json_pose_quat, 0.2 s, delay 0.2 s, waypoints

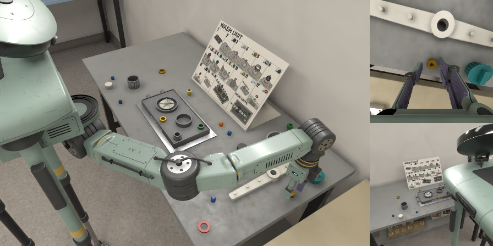R 741 -410 36, 0 0 -100, 98 22 0, 41. Base. Camera 189 -690 824, 36 63 -69, 87 -50 0
{"arm": {"position": [0.741, -0.410, 0.036], "rotation": [0.002, 0.626, 0.780, 0.000], "gripper": 0.041}, "base": [0.000, 0.000, 0.000]}

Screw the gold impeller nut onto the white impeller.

{"arm": {"position": [0.741, -0.410, 0.021], "rotation": [0.002, 0.625, 0.781, 0.001]}, "base": [-0.001, 0.000, 0.001]}
